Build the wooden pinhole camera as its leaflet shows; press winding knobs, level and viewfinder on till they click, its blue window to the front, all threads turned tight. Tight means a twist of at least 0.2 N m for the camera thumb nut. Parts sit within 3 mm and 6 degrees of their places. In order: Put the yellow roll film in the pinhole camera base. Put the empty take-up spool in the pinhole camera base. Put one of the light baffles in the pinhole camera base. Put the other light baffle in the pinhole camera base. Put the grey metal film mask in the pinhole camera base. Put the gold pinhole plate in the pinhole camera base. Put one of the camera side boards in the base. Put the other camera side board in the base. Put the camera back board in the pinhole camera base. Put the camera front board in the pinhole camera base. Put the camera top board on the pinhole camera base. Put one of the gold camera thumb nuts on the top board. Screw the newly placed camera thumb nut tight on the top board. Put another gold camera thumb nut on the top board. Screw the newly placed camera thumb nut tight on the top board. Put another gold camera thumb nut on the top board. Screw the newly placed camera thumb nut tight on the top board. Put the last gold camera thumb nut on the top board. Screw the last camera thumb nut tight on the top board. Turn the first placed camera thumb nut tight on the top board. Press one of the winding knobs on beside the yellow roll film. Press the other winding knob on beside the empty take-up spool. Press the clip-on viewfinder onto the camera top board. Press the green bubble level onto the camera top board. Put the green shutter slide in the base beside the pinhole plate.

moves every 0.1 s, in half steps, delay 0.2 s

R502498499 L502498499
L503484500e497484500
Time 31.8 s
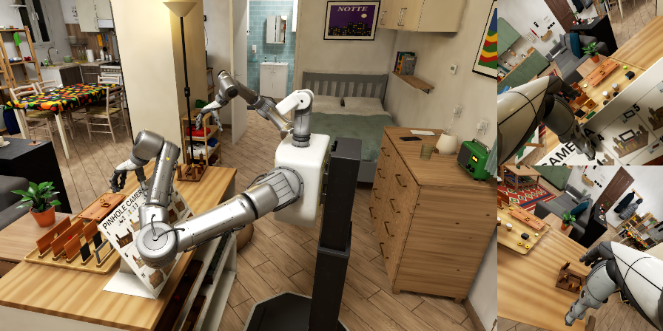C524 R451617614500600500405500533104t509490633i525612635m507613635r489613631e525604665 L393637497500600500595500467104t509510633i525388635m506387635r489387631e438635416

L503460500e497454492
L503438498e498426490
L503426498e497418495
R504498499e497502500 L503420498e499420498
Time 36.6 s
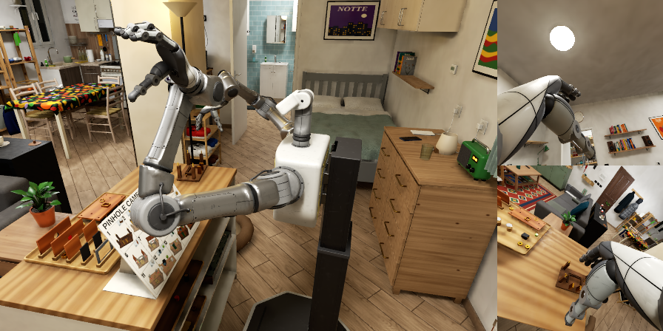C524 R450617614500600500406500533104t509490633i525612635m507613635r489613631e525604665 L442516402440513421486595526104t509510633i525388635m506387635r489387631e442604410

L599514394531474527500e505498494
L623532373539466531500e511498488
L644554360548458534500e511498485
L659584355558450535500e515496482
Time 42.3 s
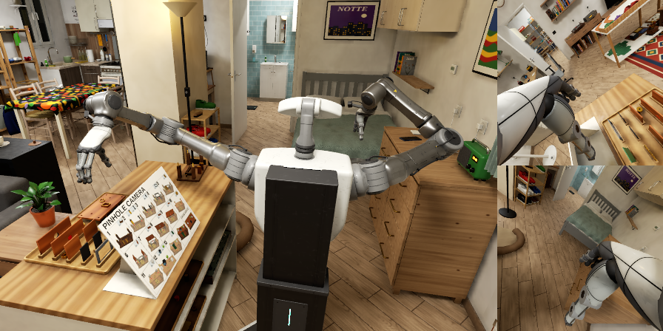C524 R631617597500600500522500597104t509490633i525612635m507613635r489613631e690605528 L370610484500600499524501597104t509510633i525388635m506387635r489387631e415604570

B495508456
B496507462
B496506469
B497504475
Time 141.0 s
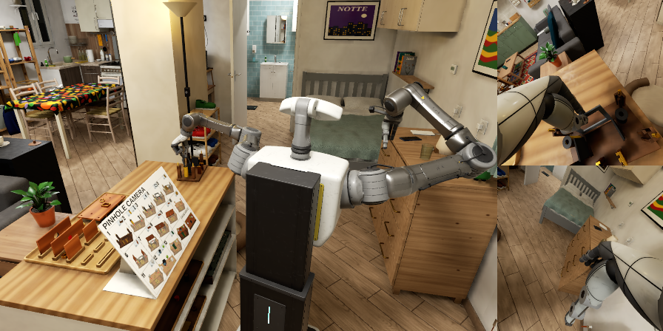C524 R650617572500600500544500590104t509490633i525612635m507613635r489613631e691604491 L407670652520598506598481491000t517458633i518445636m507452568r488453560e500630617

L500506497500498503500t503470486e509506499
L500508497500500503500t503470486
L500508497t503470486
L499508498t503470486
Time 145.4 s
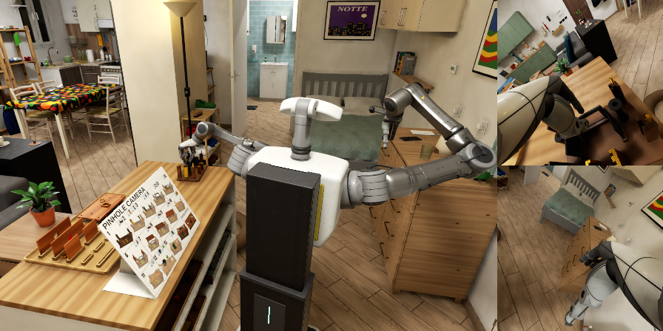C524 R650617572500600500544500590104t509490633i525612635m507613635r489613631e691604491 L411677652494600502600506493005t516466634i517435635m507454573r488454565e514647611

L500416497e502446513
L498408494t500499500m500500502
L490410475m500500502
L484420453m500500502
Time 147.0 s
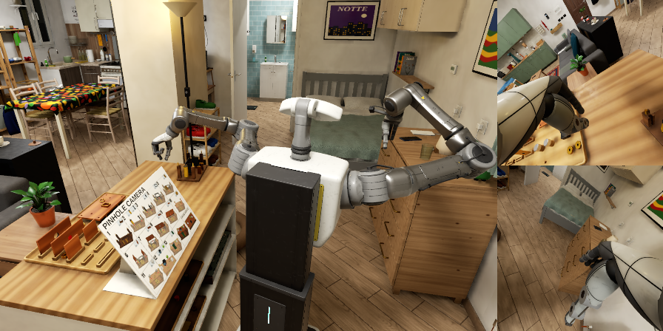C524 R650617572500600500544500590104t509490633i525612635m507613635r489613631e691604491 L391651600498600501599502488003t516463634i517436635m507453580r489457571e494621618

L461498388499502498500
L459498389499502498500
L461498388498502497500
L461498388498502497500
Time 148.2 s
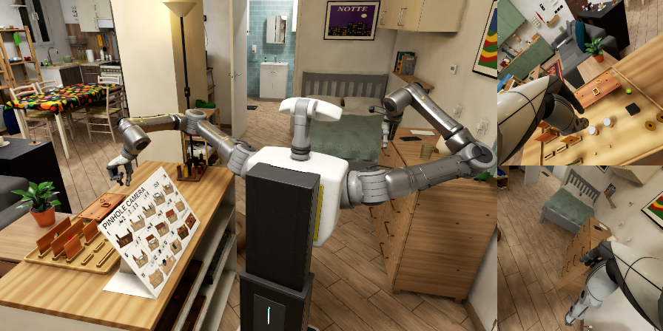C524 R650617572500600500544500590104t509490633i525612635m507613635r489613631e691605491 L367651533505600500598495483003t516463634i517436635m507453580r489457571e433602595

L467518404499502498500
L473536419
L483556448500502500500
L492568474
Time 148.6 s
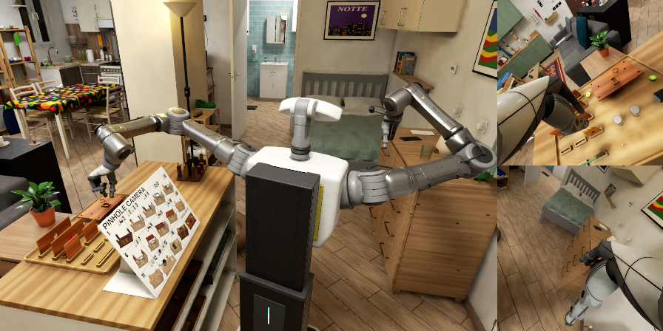C524 R649617571500600500544500590104t509490633i525612635m507613635r489613631e691605491 L359653512507600499598493482003t516463634i517436635m507453580r489457571e418596577

L499570491
L500562497
L502538499
L502514499
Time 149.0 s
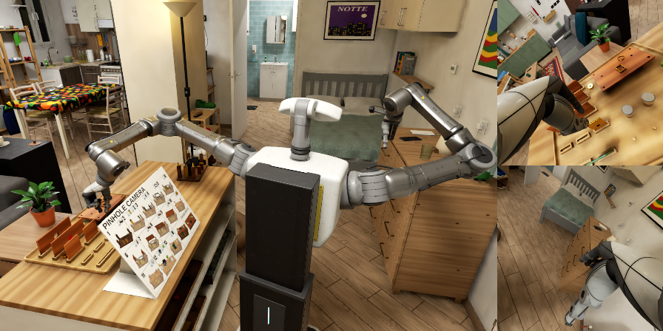C524 R650617572500600500544500590104t509490633i525612635m507613635r489613631e691605491 L357665504507600500598493480003t516463634i517436635m507453580r489457571e413594568

hold
hold
Lt500502500i500498500
Lt499505500i499495500
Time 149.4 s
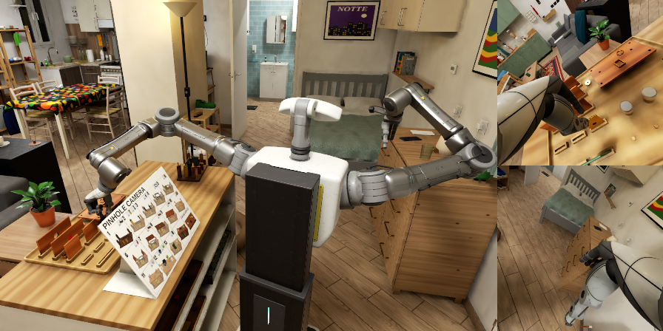C524 R649617572500600500544500590104t509490633i525612635m507613635r489613631e691605491 L357671505507600499598493481003t516463634i517436635m507453580r489457571e413594567

Lt499505500i499495500
hold
hold
hold
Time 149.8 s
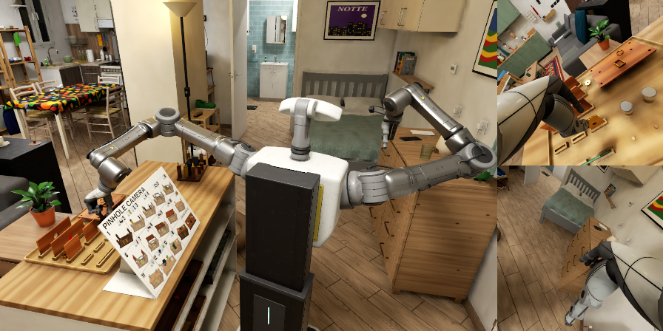C524 R649617572500600500544500590104t509490633i525612635m507613635r489613631e691605491 L357671505507600499598493481009t516467634i517432635m507453580r489457571e413594567

L500502497
L500516497
L500534497498500501500
L500542497
L500538497
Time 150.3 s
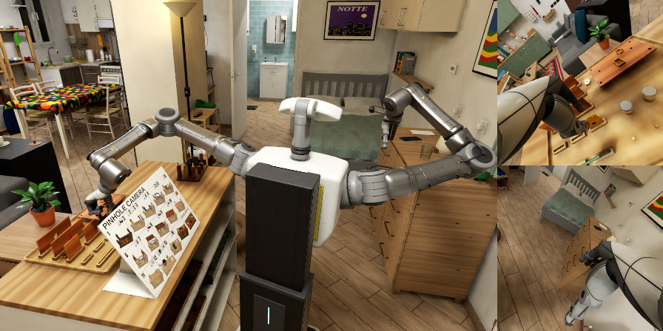C524 R650617572500600500544500590104t509490633i525612635m507613635r489613631e691605491 L357673505507600499598493481010t515468634i516431635m507453580r489457571e413594567

L500522497
hold
hold
hold
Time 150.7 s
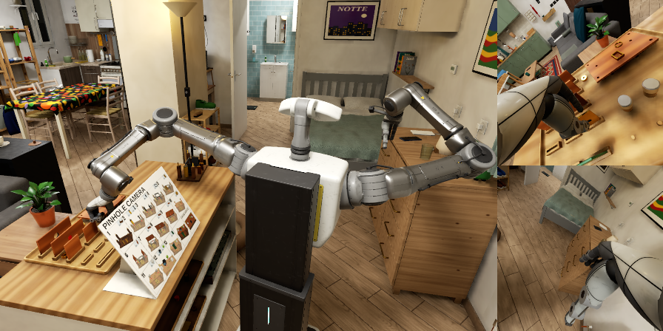C524 R649617572500600500544500590104t509490633i525612635m507613635r489613631e691605491 L357679504506600498598493481010t515468634i516431635m507453580r489457571e411593565

Lt501496500i500503500
Lt501494500i500504500
Li500505500
Lt501495500i501505500
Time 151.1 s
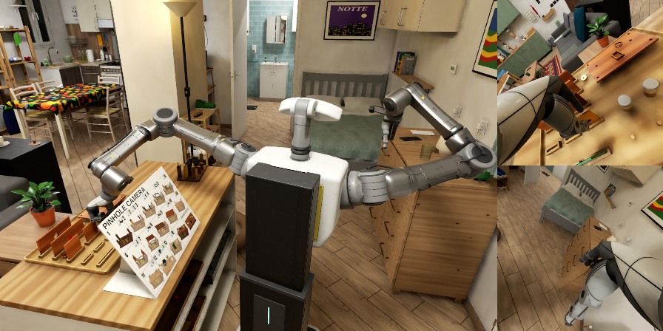C524 R650617572500600500544500590104t509490633i525612635m507613635r489613631e691605491 L357679505506600498598493481008t516466634i516432635m507453580r489457571e411593565

Lt501496500i501505500
Lt501496500i501505500
Lt500496500i500505500
Lt501496500i500505500
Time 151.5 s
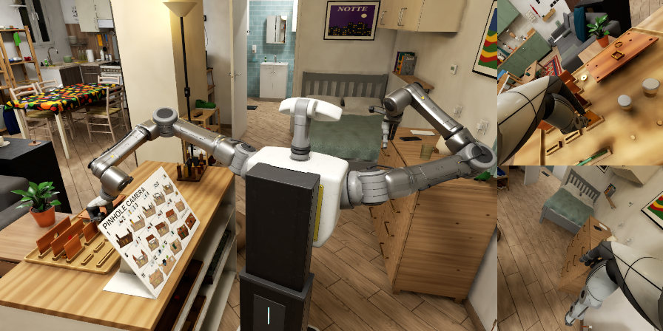C524 R649617572500600500544500590104t509490633i525612635m507613635r489613631e691605491 L357679505506600498598493481000t517460634i518438636m507453580r489457571e411593565

Lt501496500i501505500
Lt501489496i502512495m500500499r500500499
Lt502477490i504524488m500500497r500500497
Lt504467483i507532481m500500496
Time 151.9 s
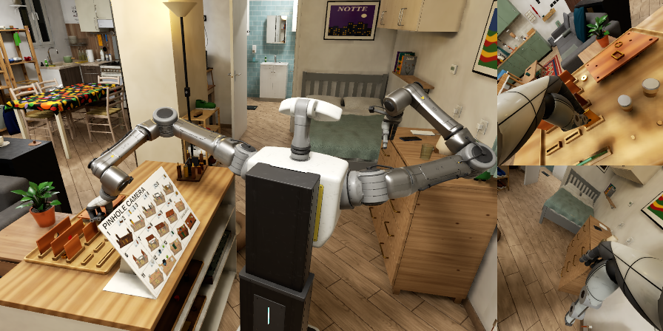C524 R650617572500600500544500590104t509490633i525612635m507613635r489613631e691605491 L357679505506600498598493481000t517458635i518442636m507453580r489457571e411593565

L500488497t504469484r500500497
L500468497t504469484m500500497r500500497
L500442497t504469484m500500497r500500497
L502422499t504469484m500500497r500499497
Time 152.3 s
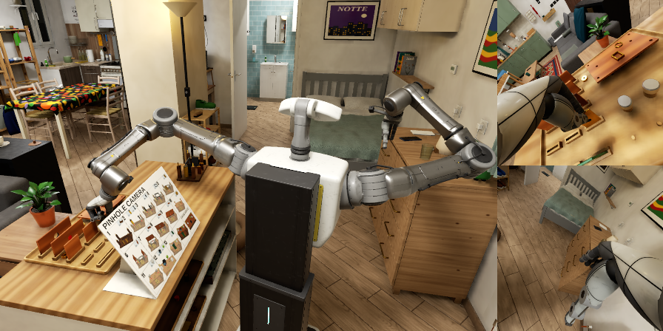C524 R649617572500600500544500590104t509490633i525612635m507613635r489613631e691605491 L357678505506600498598493481000t518456634i518443635m507453576r489457567e412593565

L502408499t504469484m500500497r500499497
L500404497t504469484m500500497r500499497
L499408496t504469485m500500497
L500422497502500499500t504469485m500499497r500499498
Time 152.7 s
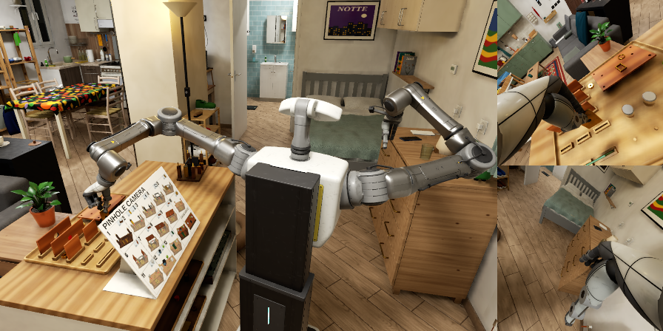C524 R650617572500600500544500590104t509490633i525612635m507613635r489613631e691605491 L357662505506600498598494481000t518456634i518443635m507453572r489456563e414594569

L502446496t504469484
L500474497t504469484m500499498r500498499
Lt504469484m500499499
Lt504469484
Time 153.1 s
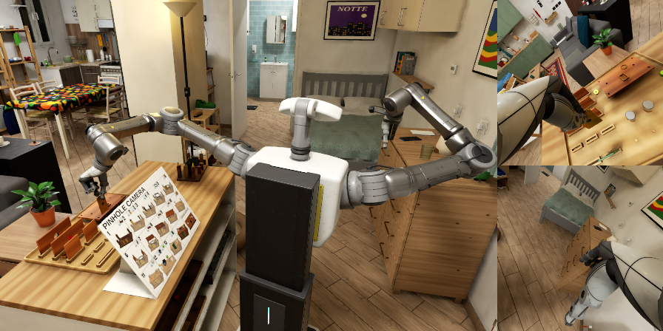C524 R650617572500600500544500590104t509490633i525612635m507613635r489613631e691605491 L357648505507600498598493481000t518456634i518443635m507452569r489455561e415594571

Lt503469484
L502498496t503469485
Lt503469485
L504498495t503469484
Lt503469484
Lt503469484
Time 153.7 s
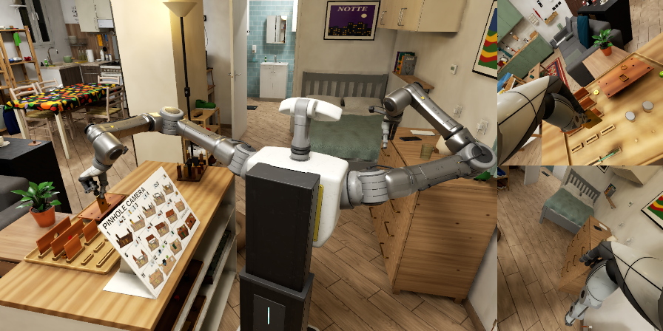C524 R649617572500600500544500590104t509490633i525612635m507613635r489613631e691605491 L357648505507600498598493481000t518456634i518443635m507451568r489453560e415594571

Lt503469484
Lt503469484
L503498500t503469485
L513498525t503469485
L526498555502500499500t503469484e531520554
L540498585502500496500t503469484e548532579
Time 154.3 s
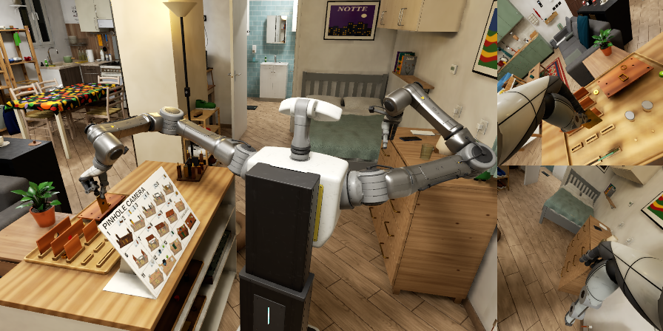C524 R649617572500600500544500590104t509490633i525612635m507613635r489613631e691605491 L357648505507600498598493481000t518456634i518443635m507451568r489453560e415594571

L549498598t503469484
L550500604502500496500t503469484
L550500604504500495500t503469484
L550498604504500495500t503469485
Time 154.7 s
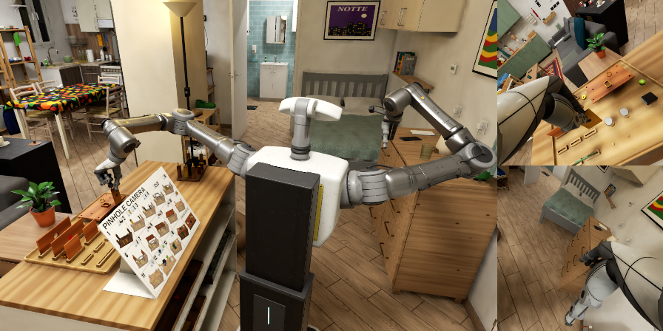C524 R650617572500600500544500590104t509490633i525612635m507613635r489613631e691604491 L365648523508600499598492481000t518456634i518443635m507451568r489453560e424599585

L550498604504500495500t503469485
L550498604504500495500t503469484
L550498604504500495500t503469484
L550498604504500495500t503469484
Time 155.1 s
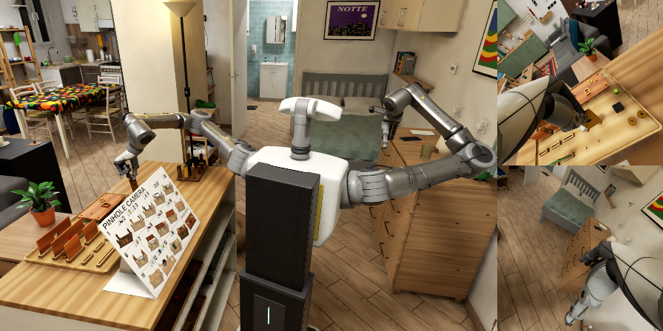C524 R649617572500600500544500590104t509490633i525612635m507613635r489613631e691604491 L376648545510599501598490481000t518456634i518443635m507451568r489453560e441605601

L550498604504500495500t503469484
L550498604t503469484
L550498604504500495500t503469484e603526533
L550498604t503469484
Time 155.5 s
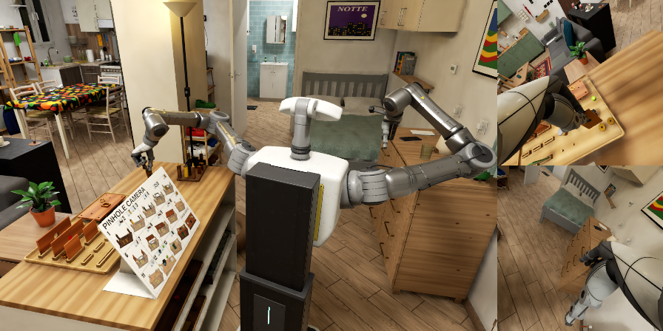C524 R650617572500600500544500590104t509490633i525612635m507613635r489613631e691604491 L386648567513599503597488481000t518456634i518443635m507451568r489453560e461609611

L549498605504500495500t503469484
L548498603t503469484
L549498602504500495500t503469484
L550498604t503469484
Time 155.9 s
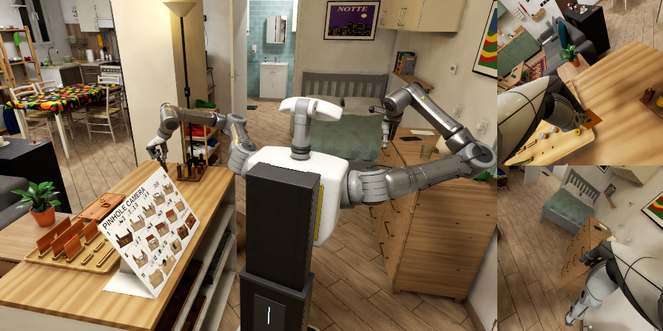C524 R650617572500600500544500590104t509490633i525612635m507613635r489613631e691604491 L397648589516599504597485481000t518456634i518443635m507451568r489453560e481614617

L550498604502500496500t503469484
L549498605502500496500t503469484
L549498605505500497500t503469484
L548498603505500497500t503469484
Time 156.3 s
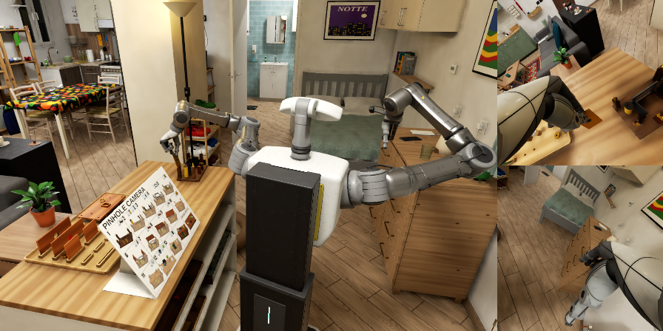C524 R650617572500600500544500590104t509490633i525612635m507613635r489613631e691604491 L407648610518598505597483481000t518456634i518443635m507451568r489453560e498617617

L549498602505500497500t503469484
L550498604t503469484
L548502601502498496500t503469484
L541520586502500496500t503469484
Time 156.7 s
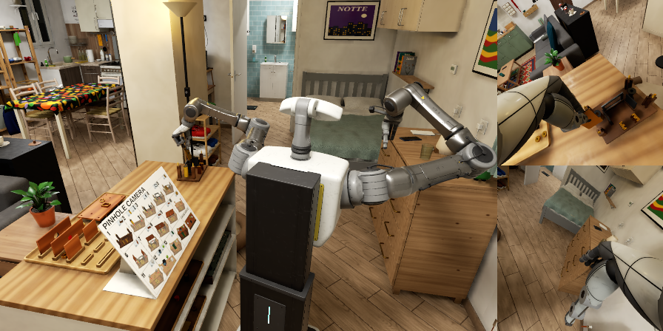C524 R650617572500600500544500590104t509490633i525612635m507613635r489613631e691604491 L417648632520598507596481481000t518456634i518443635m507451568r489453560e510619616

L529542563503500498500t503469484
L516558533t503469484
L504562509t503469484
L498550497t503469484e511528495
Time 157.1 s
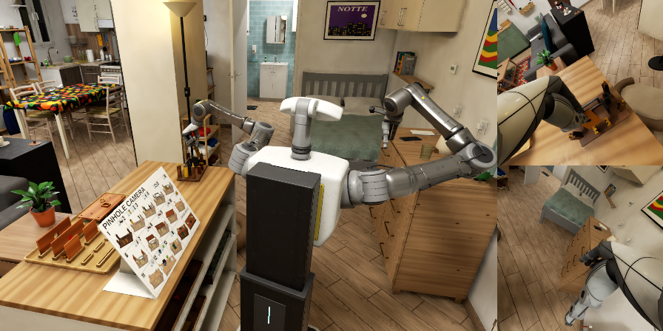C524 R650617572500600500544500590104t509490633i525612635m507613635r489613631e691604491 L425654649522597508596480481000t518456634i518443635m507451568r489453560e515623615

L497532495t503469484
L499512496t503469484i507532482
L500502497t503469484
Lt503469484
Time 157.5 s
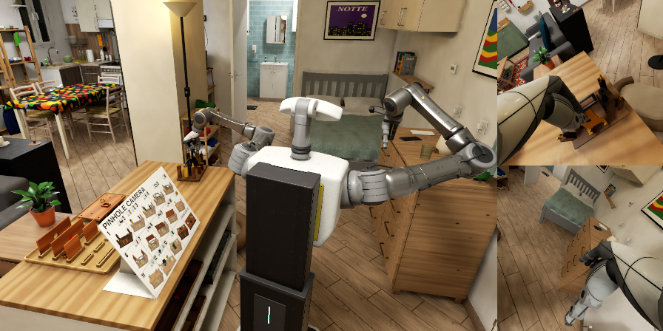C524 R650617572500600500544500590104t509490633i525612635m507613635r489613631e691604491 L425664649522597509596480481000t518456634i518443635m507451568r489453560e517629614

Lt503469484
Lt503469484
Lt503469485
L499498498t503469485
L497498500t503469485
Lt503469484
Lt503469484
Lt503469484
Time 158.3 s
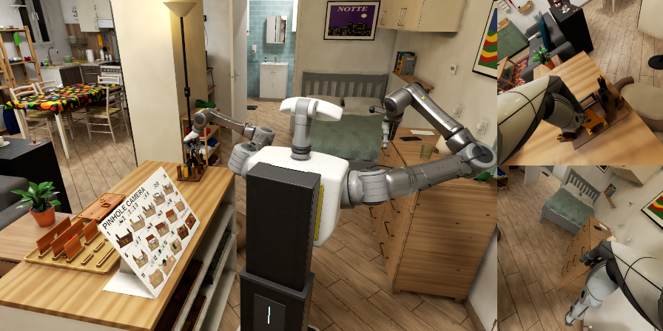C524 R650617572500600500544500590104t509490633i525612635m507613635r489613631e691604491 L425664650522597509596480481000t518456634i518444635m507451568r489453560e517629614

Lt503469484
L500500497t503469485
L502504496503500500500t503469485
L501508494t503469485
L499506496t503469484
L496502498t503469484
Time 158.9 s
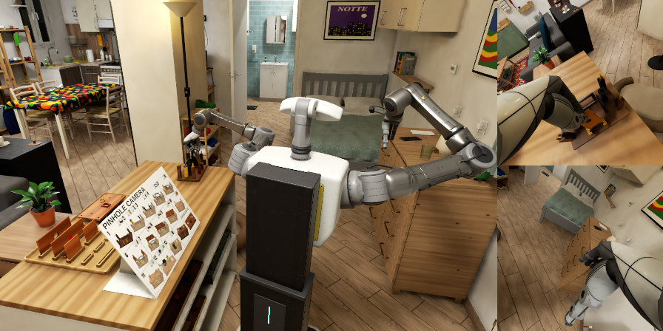C524 R650617572500600500544500590104t509490633i525612635m507613635r489613631e691604491 L425665649522597510596480481000t518456634i518443635m507451568r489453560e517629614

L494500499t503469484
L494500499t503469485
L494500499t503469485
L496500498501500502500t503469485
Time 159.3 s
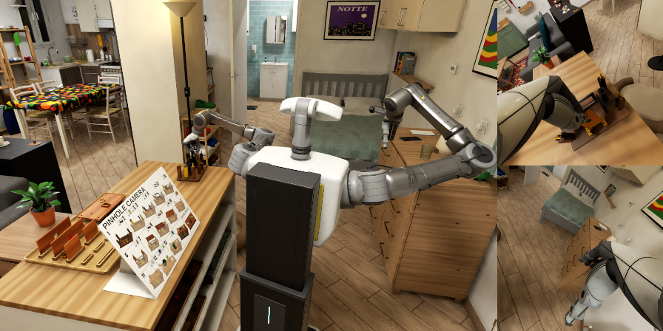C524 R650617572500600500544500590104t509490633i525612635m507613635r489613631e691604491 L425666649522597510596480481000t518456634i518443635m507451568r489453560e517630614

L497500495500498503500t503469485
L501500494498498504500t503469484
L503500498495500503500t502469484
L504500502492500503500t502469485
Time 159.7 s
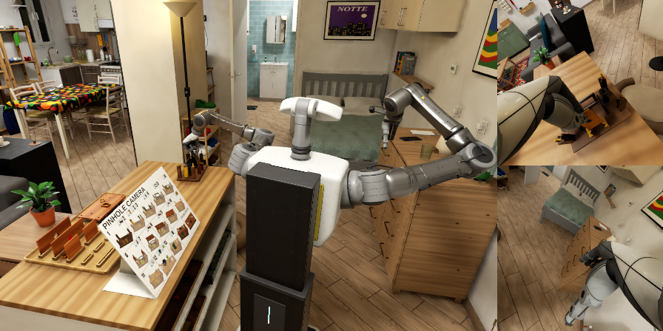C524 R650617572500600500544500590104t509490633i525612635m507613635r489613631e691604491 L424666649521597510597481482000t518456634i518444635m507451568r489453560e516631614

L502500503491496501500t502469485
L500500503491492501500t502469485
L498500501492492503500t502469485
L501498502493492505500t502469485
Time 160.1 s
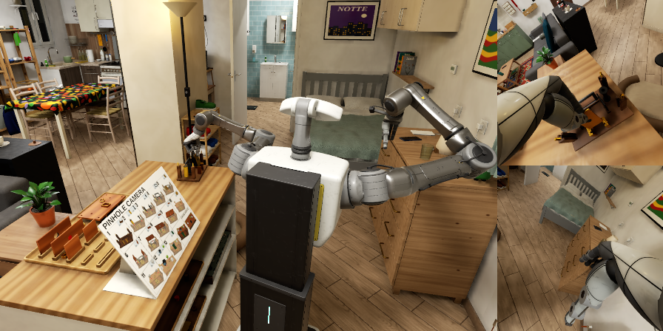C524 R650617572500600500544500590104t509490633i525612635m507613635r489613631e691604491 L424667650519598505597482484000t518456634i518443635m507451568r489453560e517633614

L506498501495494511500t502469485
L511498502498496514500t502469485
L514500500497498517500t502469485
L514500500497502517500t502469485
